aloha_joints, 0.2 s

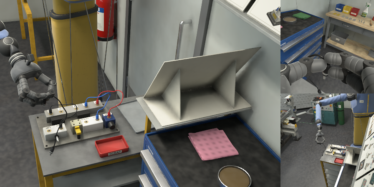R joints 55 81 -70 94 -11 -7 169, 906 -681 321, 89 12 -44, 18 -98 11, 0, tips 0 -13 159, 15 4 158, -15 12 161. Torso joints 910. Base. Camera 1937 -1088 1116, -63 52 -57, 60 80 6
[0.953, 1.412, -1.216, 1.646, -0.200, -0.115, 2.947, 0.00, 0.000, -0.013, 0.159, 0.015, 0.004, 0.158, -0.015, 0.012, 0.161, 0.910, 0.000, 0.000, 0.000]

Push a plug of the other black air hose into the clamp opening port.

[0.953, 1.412, -1.216, 1.646, -0.200, -0.116, 2.947, 0.00, 0.000, 0.003, 0.148, 0.015, -0.004, 0.153, -0.015, -0.005, 0.151, 0.910, 0.000, 0.000, 0.000]
